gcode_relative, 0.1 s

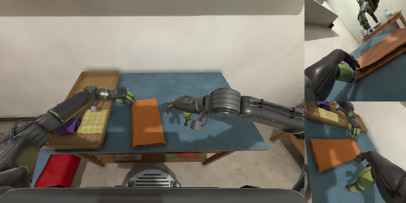R 357 -112 883, 2 3 -100, 71 71 4, 79, tips 15 -1 125, 24 94 125, 7 94 125, -10 40 66, -21 39 59. L 507 120 792, 5 -62 -79, -7 78 -62, 5, tips 15 -37 124, 24 -58 126, 7 -57 125, -10 -41 61, -21 -39 57. Base. Head 0 51. Camera 98 0 1320, 62 0 -78, 0 -100 0

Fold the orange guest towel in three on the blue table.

T1 G91 G1 X0.0 Y0.0 Z0.0 A0.0 B0.0 C0.0 S79.2
T2 G91 G1 X-0.2 Y1.2 Z2.0 A0.0 B0.0 C0.0 S19.7
T2 M100 (ring) 0.1 0.3 1.6
T2 M100 (little) -0.3 -0.1 1.2
